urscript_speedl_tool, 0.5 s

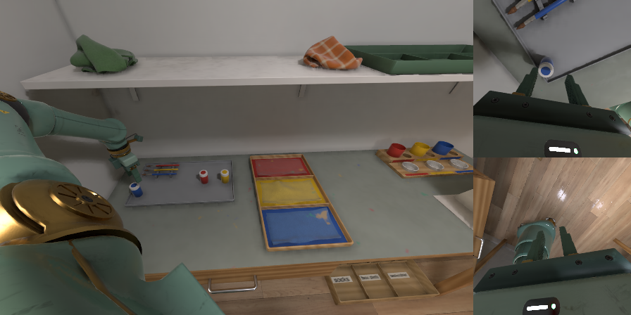R 408 486 -32, 4 100 4, 75 0 -66, 30. L -419 511 509, 0 100 0, 81 0 -59, 54. Base. Head 41 39. Camera 629, 0 63 78, 100 0 0

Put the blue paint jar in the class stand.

speedl(in_tool([0.000, 0.000, 0.000, 0.00, 0.00, 0.00]), a=5) # right
rq_move(186) # right
speedl(in_tool([0.000, 0.000, 0.000, 0.00, 0.00, 0.00]), a=5) # left
rq_move(129) # left
set_base([-0.027, 0.027, 0.000])
set_head([0.00, 0.00])
